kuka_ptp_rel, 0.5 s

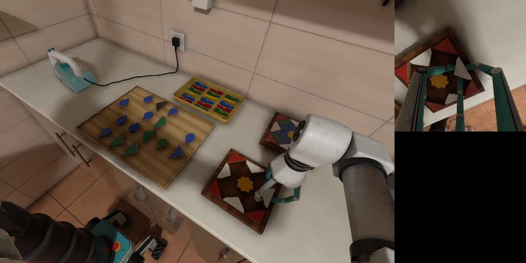R joints 70 80 -81 85 -93 79 -24, 465 -519 37, 0 0 -100, -87 -48 0, 29, tips 0 -21 199, 18 11 199, -18 10 199. Torso joints 441. Base. Camera 144 -430 598, 56 31 -76, 54 -84 5

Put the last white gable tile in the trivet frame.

PTP_REL {A1 -0.15, A2 -0.15, A3 -0.02, A4 -0.15, A5 -0.04, A6 -0.17, A7 0.01}
GRIP(13.8)
